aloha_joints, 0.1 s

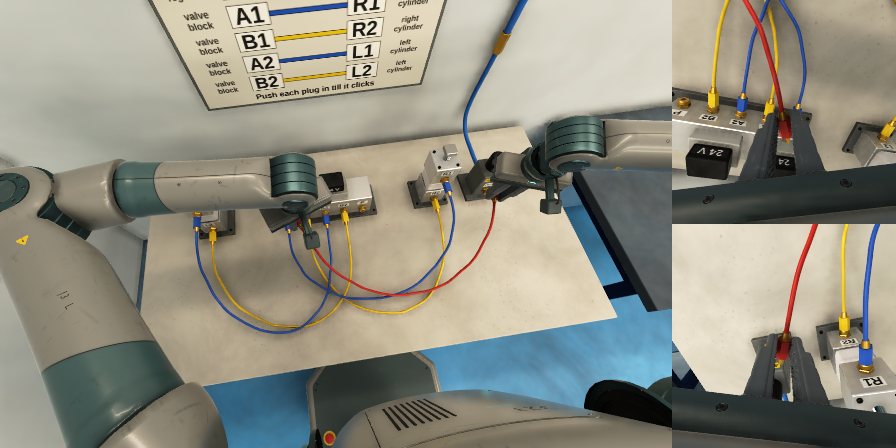R joints 94 60 -104 131 -107 81 -86, 501 -308 154, 19 -7 -98, 36 93 1, 17. L joints 89 39 -98 130 74 -89 114, 499 170 155, 18 7 -98, -37 93 0, 17. Torso joints 803. Base. Camera 207 116 797, 39 -4 -92, -14 -99 -1
[1.561, 0.686, -1.711, 2.273, 1.285, -1.545, 1.982, 0.13, 1.642, 1.046, -1.818, 2.289, -1.871, 1.414, -1.494, 0.13, 0.803, 0.000, 0.000, 0.000]

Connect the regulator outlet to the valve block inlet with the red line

[1.519, 0.530, -1.737, 2.245, 1.227, -1.524, 1.990, 0.00, 1.604, 1.115, -1.853, 2.292, -1.932, 1.344, -1.663, 0.00, 0.802, 0.000, 0.000, 0.000]
